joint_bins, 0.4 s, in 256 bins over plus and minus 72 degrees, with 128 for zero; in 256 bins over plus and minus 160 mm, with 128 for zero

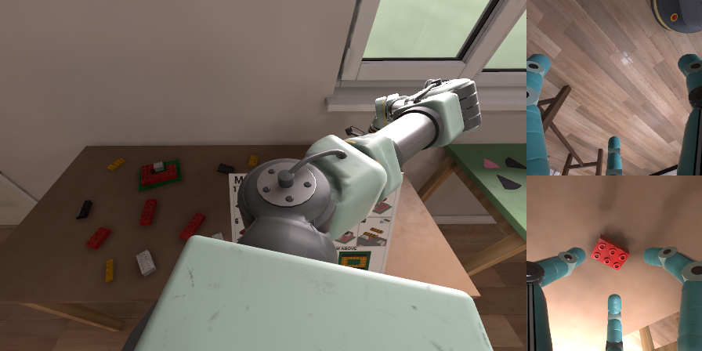R joints 85 136 -127 60 -82 68 -134, -206 -733 821, 1 0 -100, -85 -52 -1, 73, tips 0 -44 147, 38 22 146, -38 22 147. L joints 110 39 66 113 -70 -115 -27, 49 606 1086, 0 0 -100, 0 -100 0, 142, tips 0 82 147, 71 -41 147, -71 -41 147. Torso joints 367. Base. Head -78 47. Camera 37 -79 1401, 14 -66 -73, -98 -21 0

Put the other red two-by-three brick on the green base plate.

130 127 126 127 128 127 128 130 128 128 128 128 128 128 128 128 128 128 128 128 128 128 128 128 255 128 128 128 128 128 128 128 128 128 128 128 128 128 128 128
